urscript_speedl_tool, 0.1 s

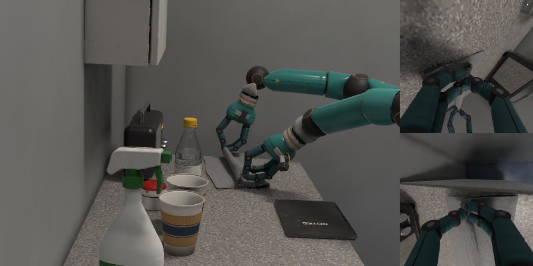R 107 458 1735, -35 94 1, 93 35 8, 0, tips 0 -7 143, 12 8 144, -12 8 144. L 154 456 1474, -65 68 33, -76 -61 -24, 0, tips 0 4 143, 12 -9 145, -12 5 142. Camera 503, 1 24 97, 100 -5 0

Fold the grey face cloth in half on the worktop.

speedl(in_tool([-0.004, 0.021, -0.093, 0.00, 0.00, 0.00]), a=5) # right
rq_move(255) # right
set_thumb([0.000, 0.000, 0.000]) # right
set_index([0.000, 0.000, 0.000]) # right
set_middle([0.000, 0.000, 0.000]) # right
speedl(in_tool([-0.035, 0.017, -0.082, 0.00, 0.00, 0.00]), a=5) # left
rq_move(255) # left
set_thumb([0.000, 0.000, 0.000]) # left
set_index([0.000, 0.000, 0.000]) # left
set_middle([0.000, 0.000, 0.000]) # left
